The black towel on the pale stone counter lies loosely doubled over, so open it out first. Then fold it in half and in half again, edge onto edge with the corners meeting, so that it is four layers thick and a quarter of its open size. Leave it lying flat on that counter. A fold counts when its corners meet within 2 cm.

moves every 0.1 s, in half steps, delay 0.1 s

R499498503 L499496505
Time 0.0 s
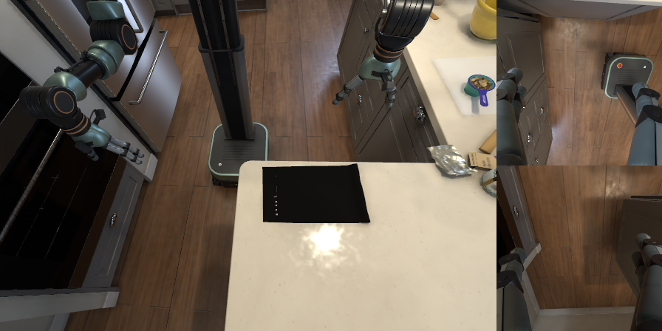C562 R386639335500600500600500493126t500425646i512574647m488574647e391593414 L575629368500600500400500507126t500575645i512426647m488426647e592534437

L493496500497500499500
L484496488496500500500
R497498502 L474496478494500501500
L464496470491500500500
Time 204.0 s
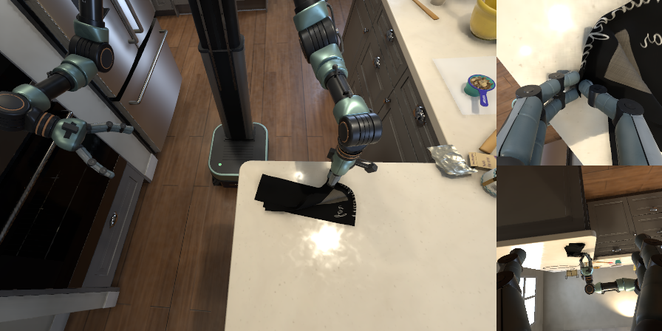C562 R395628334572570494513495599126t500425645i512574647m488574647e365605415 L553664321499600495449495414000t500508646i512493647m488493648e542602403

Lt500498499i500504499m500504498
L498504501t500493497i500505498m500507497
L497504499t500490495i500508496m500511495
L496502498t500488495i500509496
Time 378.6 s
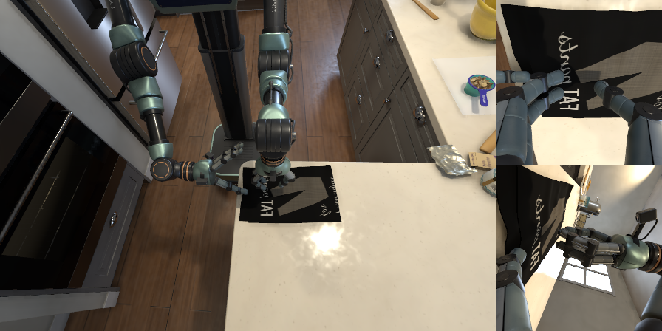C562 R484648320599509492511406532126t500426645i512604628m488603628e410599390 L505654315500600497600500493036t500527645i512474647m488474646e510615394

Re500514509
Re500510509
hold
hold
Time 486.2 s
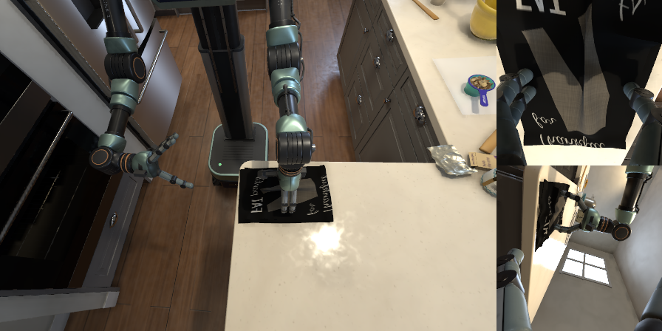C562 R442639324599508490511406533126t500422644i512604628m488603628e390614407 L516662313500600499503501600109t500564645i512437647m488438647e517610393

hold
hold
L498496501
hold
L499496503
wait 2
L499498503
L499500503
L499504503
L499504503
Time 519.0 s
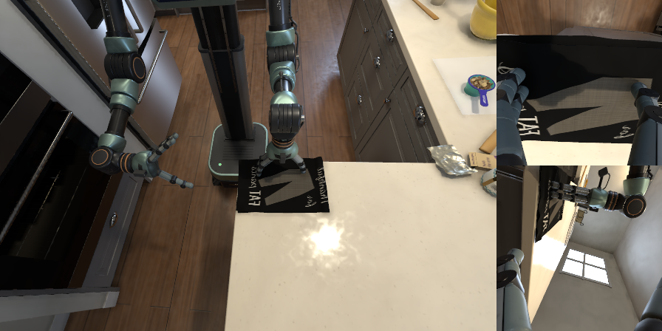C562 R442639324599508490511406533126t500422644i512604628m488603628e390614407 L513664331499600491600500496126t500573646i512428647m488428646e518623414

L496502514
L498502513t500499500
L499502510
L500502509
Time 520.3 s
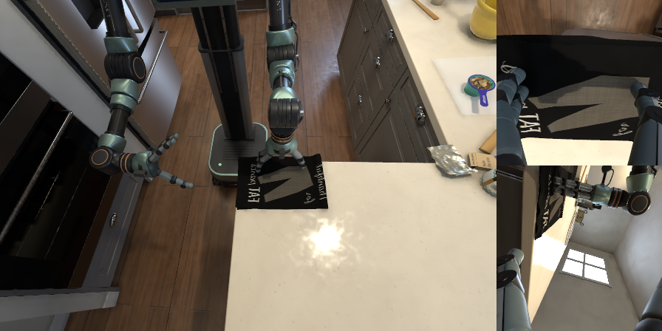C562 R442639324599508490511406533126t500422644i512604628m488603628e390614407 L512662334499600491600500496126t500573646i512428647m488428646e518624416

L500484500
L500488500
hold
hold
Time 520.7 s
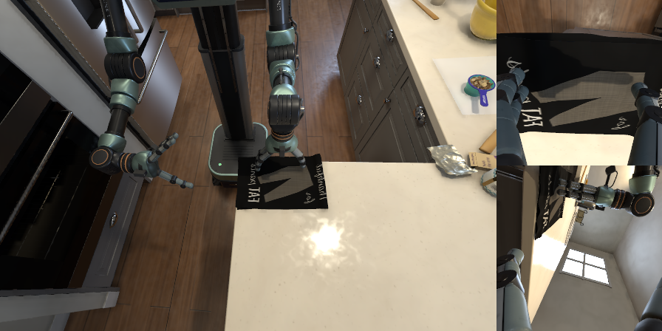C562 R442639324599508490511406533126t500422644i512604628m488603628e390614407 L512660334499600491600500496126t500574645i512428647m488428646e518623415

hold
R501498506t500510502i500462519m500462519 L502496503498496501500t500491500i500509500m500509500
R504500507502500499500t500515502i500458519m500459519 L506492506495492503500t500488500i500512500m500512500
R507502508504500500500t500513501m500464514 L511490507492488502500t500488500i500511500m500512500
R508502509506500499500t500508500i500480504m500480504 L514488508490484503500t500492500i500511500m500511500
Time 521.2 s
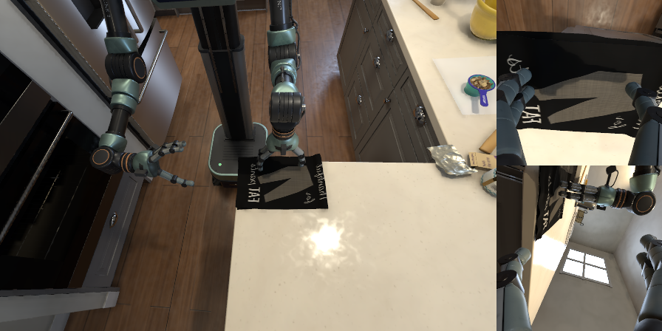C562 R443640324599508490511406532121t500433646i512571645m488571645e390615407 L513659334498599489600502500109t500564646i512437647m488438647e519624416

R509504511506500499500i500486501m500486501 L514486508491482505500t500494500i500511500m500512500
R511506512506500499500t500502500i500488500m500488500 L515484510491480505500t500495500i500511500m500512500
R511506512506500499500t500503500i500489500m500489500 L515486510489480504500t500494500i500511500m500512500
R509504511506500499500t500504500i500489500m500489500 L514486508489480504500t500493500i500511500m500512500
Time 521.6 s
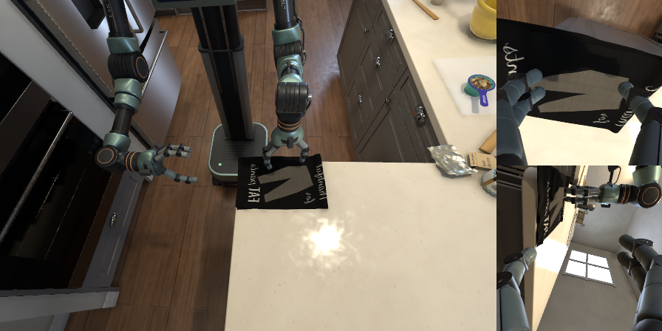C562 R445641326599508491510404527097t500439646i512553647m488553647e391616408 L516656336497598481599505514089t500556646i512450647m488451647e524625421

R509502511506500499500t500506500i500488500m500488500 L515486510489480504500t500492500i500512500m500512500
R509502511505500497500t500509500i500489500m500488500 L515488510489480504500t500491500i500512500m500512500
R509504511505500497500t500511500i500488500m500488500 L516490512490480506500t500491500i500512500m500512500
R507506512506500499500t500511500i500488500m500488500 L515490510488480507500t500491500i500511500m500505500
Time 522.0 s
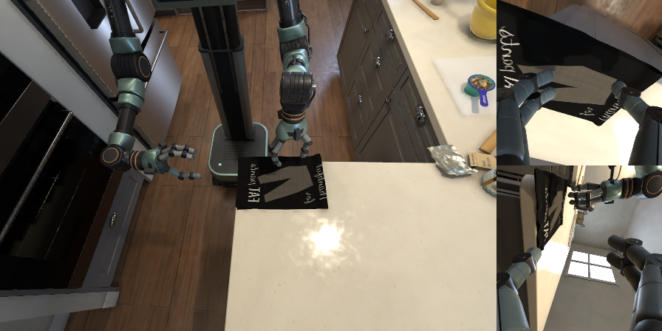C562 R447642328599506491508403523077t500446646i512540647m488540647e393617410 L520653337498596472595511529066t500547646i512463647m488465647e530625426

R509506511506500499500t500510500i500489500m500489500 L513490511489482509500t500491500i500505500m500505500
R510504513506500499500t500509500i500495500m500495500 L513490511490482510500t500489500i500504500m500503500
R510504513506500499500t500509500i500496500m500496500 L513490511488482511500t500488500
R510504513506500499500t500511500 L513492511488484511500t500497499i500505499m500504499
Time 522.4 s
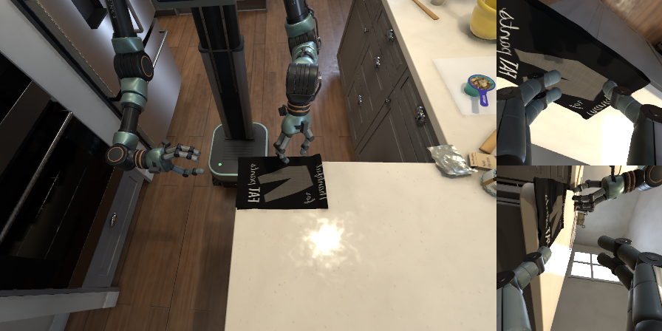C562 R449644330599506491507402518054t500458646i512530647m488530647e394618412 L523651338496593464589520541048t500536646i512471647m488471647e538624433

R510506513506500499500i500499500m500499500 L513492511490482510500t500497500i500501500m500501500
R509504511506500499500t500503499i500496499m500496499 L513492511490482510500t500498500
R508504509506500499500t500504500i500499500m500499500 L513494511488482511500i500499500
R509504511506500499500t500503499i500498499m500498499 L513494511487482510500
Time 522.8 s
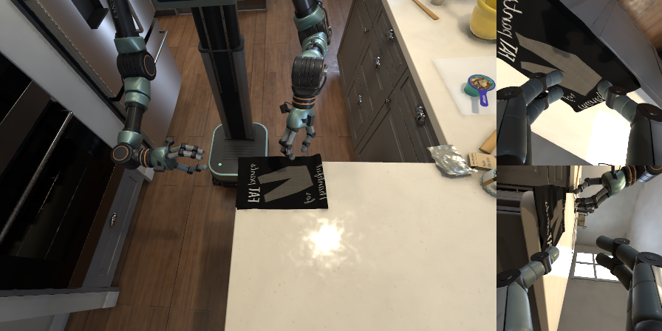C562 R451645332600505492506401513043t500467646i512527647m488527647e395619413 L526650340493589456581531550041t500531646i512473647m488472647e548621439

R510504513506500499500t500507498i500497499m500497499 L512492509489484509500
R510504513505498497500t500502500i500501500m500501500 L513494511490484510500
R509506511505498497500 L511494512488482511500
R508504509506500499500t500499501 L511494512488482511500
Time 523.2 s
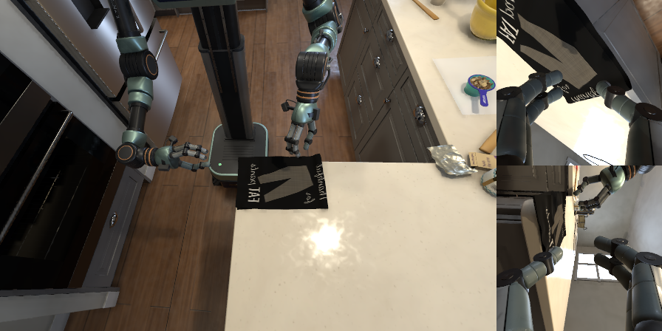C562 R454647335600504493505400508037t500472645i512526646m488526646e397619415 L529649342493585448571541557040t500530646i512472647m488472647e557616446

R508506509508500498500 L511494512488482511500
R509506511506500499500 L510494513488482511500
R508504509506500499500 L510496513490484510500
R508504509506500499500 L510496513489484509500
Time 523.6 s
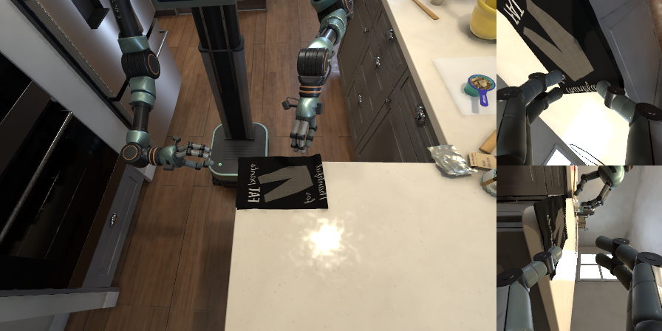C562 R456648336600504493504400503040t500471646i512527646m488527646e398620416 L532648344493579439558552562040t500530646i512472647m488472647e565609452

R507504512506500499500 L510496513487482510500
R508506514506500499500 L511498512488484511500
R507506512506500499500 L511498512487486514500
R509504511506500499500 L511500512486488515500
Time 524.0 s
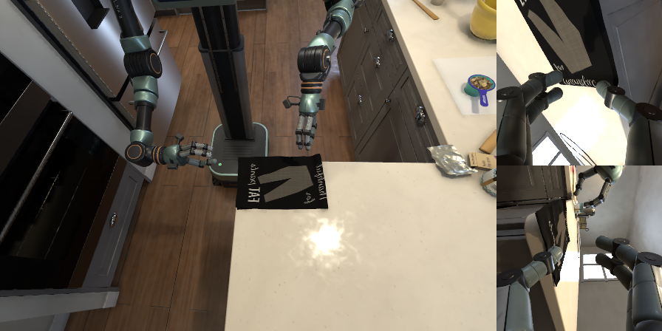C562 R458650338600503493503400498040t500471646i512528646m488527646e399620417 L534648346495573432545562564040t500530646i512472647m488472647e571603457

R509504511506500499500 L511500515485490513500
R509504511505500497500 L511500515485490513500
R509504511505500497500 L510500513484490516500
R507506512506500499500 L511500515484490516500
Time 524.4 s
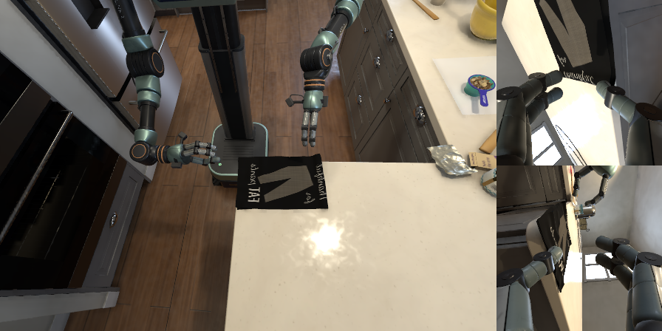C562 R460651340600502493501400493040t500471646i512528646m488527646e400621418 L537648348493564424532574559040t500530646i512472647m488472647e578594461

R507506512506500499500 L509502516485490513500
R509504511506500499500 L509502516485490513500
R509504511506500499500 L509502516486488515500
R509504511506500499500 L509502516486488515500
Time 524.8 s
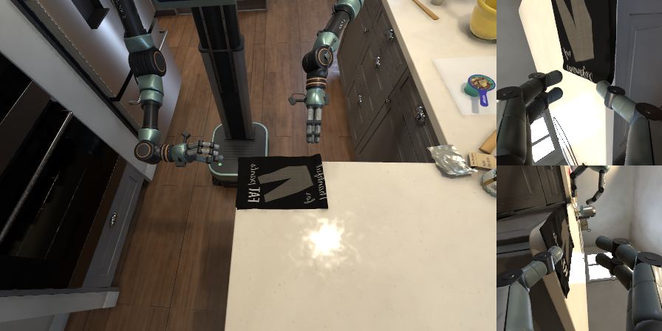C562 R462653342600501493500401488040t500471646i512528646m488527646e402622420 L539648351492554416519583552040t500530646i512472647m488472647e580589464

R506504510506500499500 L507502517486490515500
R506502510505500497500 L506502515486492512500
R505502509503500498500 L506502510489492509500
R504502507504500500500 L504500507492494507500
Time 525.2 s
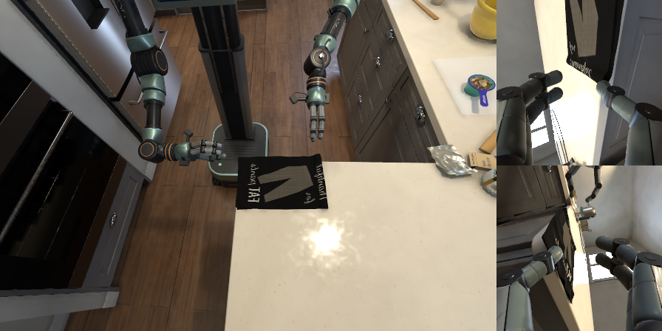C562 R464654344600500493499401484040t500471646i512528646m488527646e403622421 L541649353493545411507589544040t500530646i512472647m488472647e578589469

L500500504496498505500
hold
hold
hold
hold
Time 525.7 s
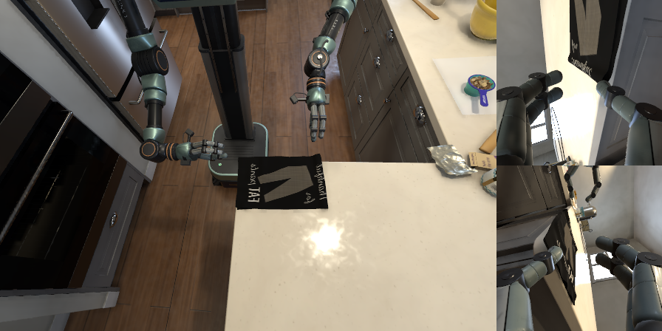C562 R465654345600500493499402482040t500471646i512528646m488527646e403622421 L542650354494542410503591542040t500530646i512472647m488472647e576590471

hold
R497500502
hold
R497498502
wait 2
L499498503
R498508501e500508496 L499508503e500510500
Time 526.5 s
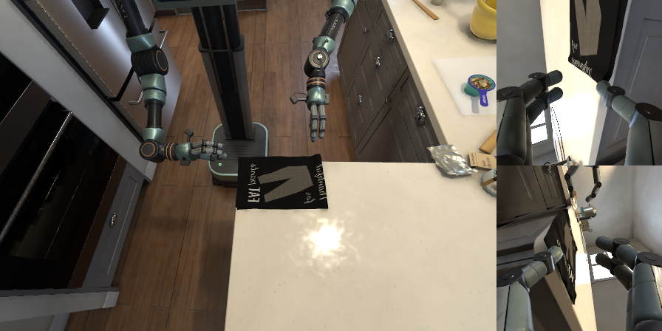C562 R465654345600500493499402482040t500471646i512528646m488527646e403622421 L542650354494542410503591542040t500530646i512472647m488472647e576590471

R498526501e500526496 L499524503e500528500
R498538501e500538496 L498536501e498542501
R498544501e500540496 L498544501e493550504
R498540501e500538496 L499540503e495546503
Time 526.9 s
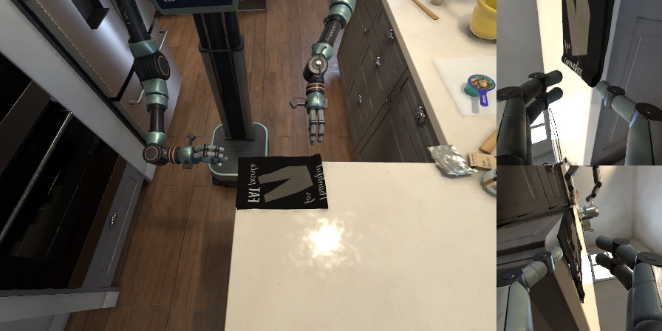C562 R465661344600500493499402482040t500471646i512528646m488527646e403627421 L542656354494542410503591542040t500530646i512472647m488472647e576596472

R498532504e501540502 L499530503e507532496
R498514504e500528504 L498514504e510516494
R499502503e501510502 Le505504497
Re501500497
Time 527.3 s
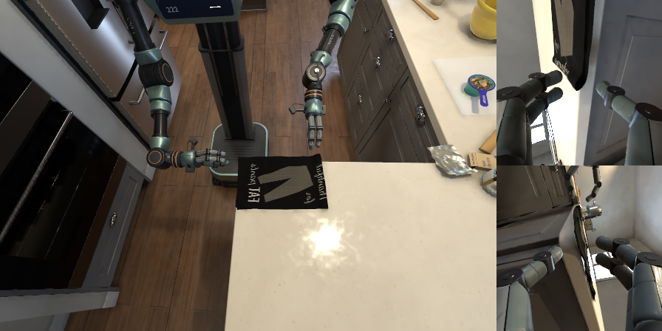C562 R464667344600500493499402482040t500471646i512528646m488527646e403634421 L542662354494542410503591542040t500530646i512472647m488472647e577603471

hold
hold
R503498501 L499502498
R508498502 L497504495
R513498502 L498506492
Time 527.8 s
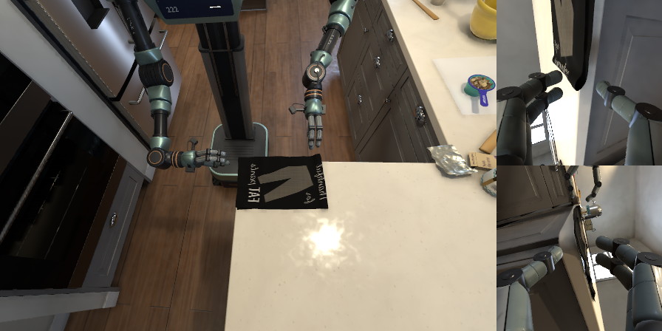C562 R465667345600500493499402482040t500471646i512528646m488527646e403634421 L542662354494542410503591542040t500530646i512472647m488472647e576603471

R515500503 L499506489
R513500502 L497508490
R509498500 L496506489
R503498501
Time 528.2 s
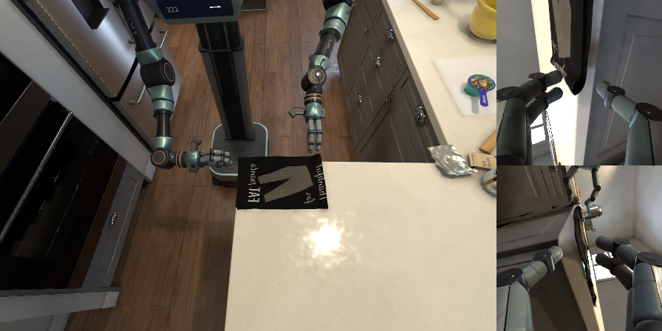C562 R468667344600500493499402482040t500471646i512528646m488527646e405634421 L541664351494542410503591542040t500530646i512472647m488472647e572608472

hold
L499498503
hold
hold
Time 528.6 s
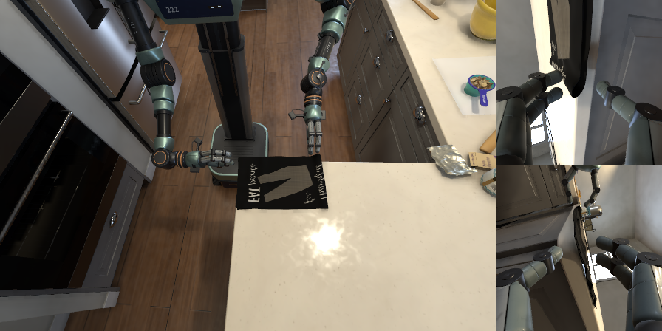C562 R469667344600500493499402482040t500471646i512528646m488527646e406634420 L541665350494542410503591542040t500530646i512472647m488472647e571610472

R498498501500496500500
R498498501498492501500
R497498499498488501500
R497498499500486500500
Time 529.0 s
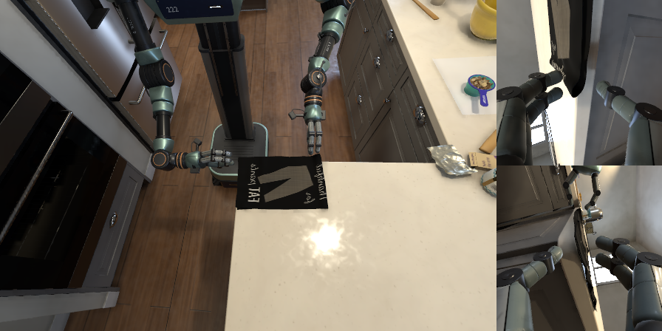C562 R469667344600500497500401483040t500471646i512528646m488527646e405633418 L541665350494542410503591542040t500530646i512472647m488472647e571610472

R496496500500482500500
R496498500499482503500
R496498498499482503500
R497498499499484503500
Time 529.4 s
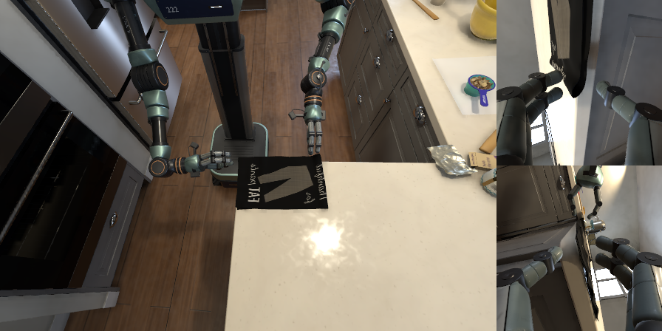C562 R468667344599501510503401483040t500471646i512528646m488527646e404627408 L541665350494542410503591542040t500530646i512472647m488472647e571610472

R497496502499488503500
R495496503501490502500
R498496504500494500500
hold
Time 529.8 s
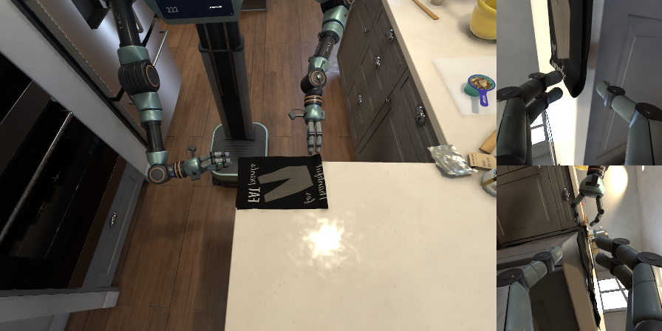C562 R468667344598502519506402483040t500471646i512528646m488527646e402617396 L541665350494542410503591542040t500530646i512472647m488472647e571610472

R498498504
hold
hold
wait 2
R499498503e501504502
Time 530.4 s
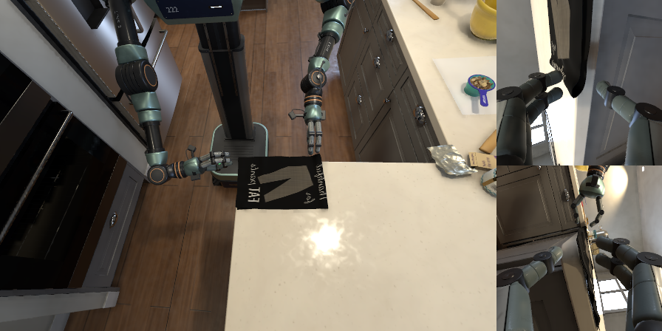C562 R468667344598502519506402483040t500471646i512528646m488527646e402615394 L541665350494542410503591542040t500530646i512472647m488472647e571610472

Re502520515
Re503534526
Re502532524
R499496503e502530520
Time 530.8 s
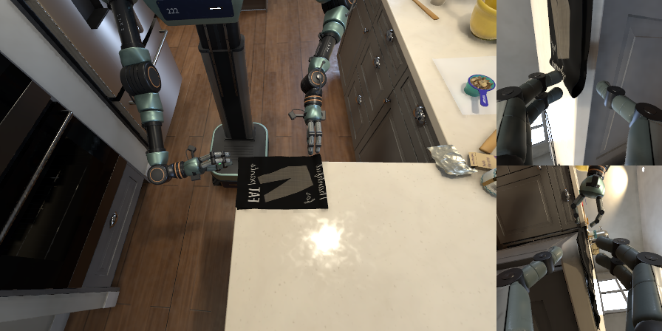C562 R468667344598503519506402483040t500471646i512528646m488527646e403619397 L541665350494542410503591542040t500530646i512472647m488472647e572610472

Re503528517 L498496501
Re503526517
Re502526515 Le514500492
Re502526512 Le514498492
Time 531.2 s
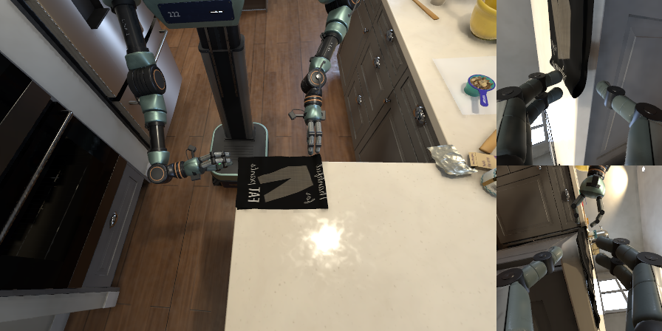C562 R468667344598503519506402483040t500471646i512528646m488527646e403625401 L541665350494542410503591542040t500530646i512472647m488472647e575609470

Re502524512 Le516496491
Re501522511 Le516496488
Re501522511 Le518494487
Re502520508 Le517494486
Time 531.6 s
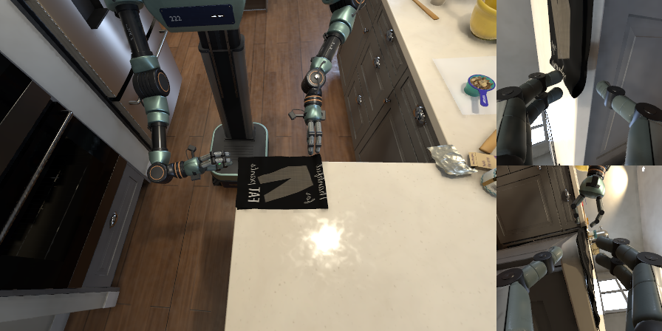C562 R468667344598503519506402483040t500471646i512528646m488527646e404631404 L541665350494542410503591542040t500530646i512472647m488472647e578608468

Re501520506 Le517492486
Re501518506 Le515494487
Re500516504 Le513492486
Le513494486
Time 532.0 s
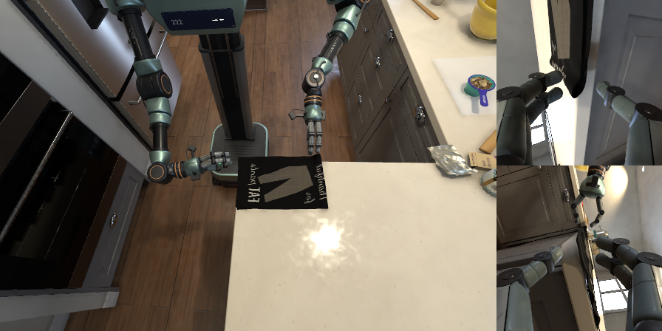C562 R468667344598503519506402483040t500471646i512528646m488527646e404635406 L541665350494542410503591542040t500530646i512472647m488472647e582606465

Le511494487
R498498501 L499498503e508496491
Le505498493
hold
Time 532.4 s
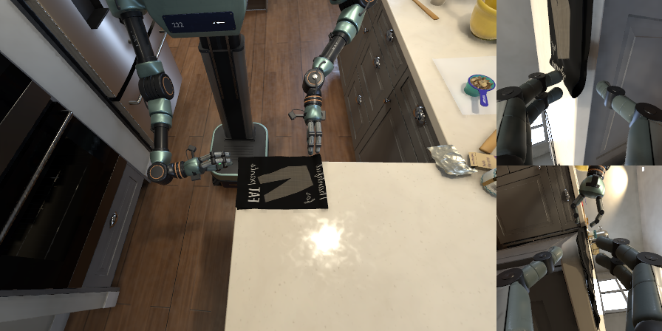C562 R468667344598502519506402483040t500471646i512528646m488527646e405638407 L541665350494542410503591542040t500530646i512472647m488472647e585605462

hold
hold
R499498503 L498498501
R504498502500498500500 L499500498
R508498502500494500500 L498500497
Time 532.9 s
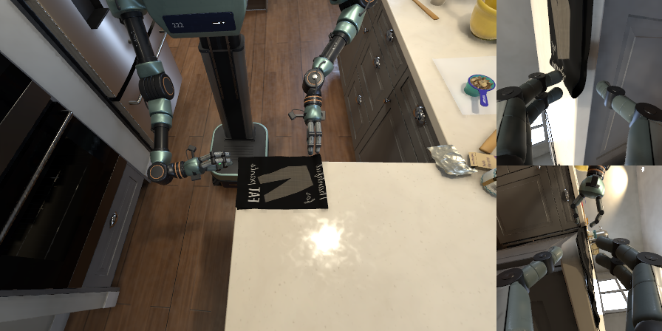C562 R468667344598502519506402483040t500471646i512528646m488527646e405638407 L541665350494542410503591542040t500530646i512472647m488472647e585605462

R510498501500494500500 L497500495
R512498500500494500500 L498502492
R514498501498492501500 L499500494
R517498502499492503500 L499500494
